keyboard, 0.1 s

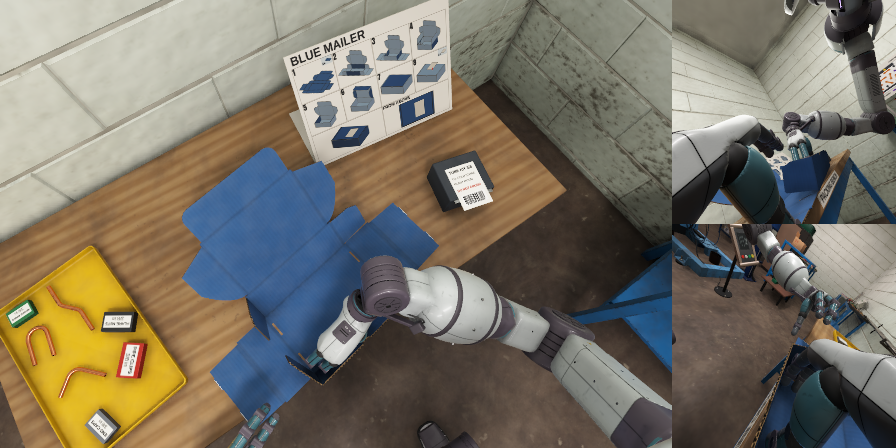R 1 946 49, -7 100 4, -71 -3 -70, 70, tips 21 13 153, 30 103 154, 6 103 154. L -155 913 -125, 51 53 68, -32 85 -42, 119, tips 21 14 152, 30 -129 154, 5 -130 155. Base. Camera 978, 0 94 33, 100 0 0

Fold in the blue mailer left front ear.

R> r1 w7
